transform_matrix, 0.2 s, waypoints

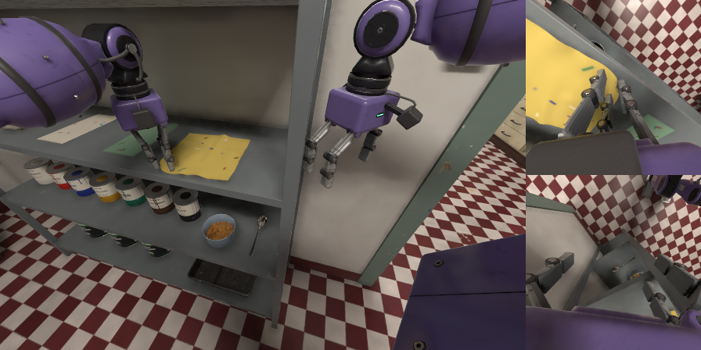R 435 -362 971, 0 0 -100, 0 100 0, 128. L 713 -17 941, 0 -2 -100, -7 100 -2, 17. Camera 213 -42 1231, 68 -38 -62, -48 -87 0
right matrix: -1.000 0.001 0.001 0.435 0.001 1.000 0.000 -0.362 -0.001 0.000 -1.000 0.971; gripper: 0.128
left matrix: -0.998 -0.067 0.004 0.713 -0.067 0.997 -0.023 -0.017 -0.003 -0.023 -1.000 0.941; gripper: 0.017

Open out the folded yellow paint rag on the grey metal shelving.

right matrix: -1.000 0.001 0.001 0.436 0.001 1.000 0.000 -0.361 -0.001 0.000 -1.000 0.971
left matrix: -0.998 -0.058 0.004 0.714 -0.058 0.998 -0.023 -0.021 -0.003 -0.023 -1.000 0.939; gripper: 0.013
